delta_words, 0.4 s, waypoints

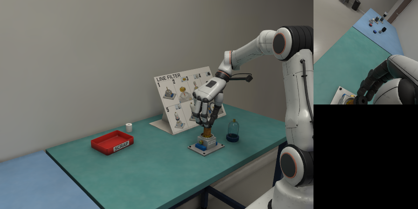R 224 489 1175, -4 100 -1, -83 -4 -56, 18, tips 21 46 176, 34 84 178, 9 87 178, -15 61 79, -31 60 73. Base. Camera 614, 0 33 94, 100 0 0

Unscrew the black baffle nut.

R right 0 cw 3 close 1t500499500i500501500m500501500r500500500l501500500 B500500500
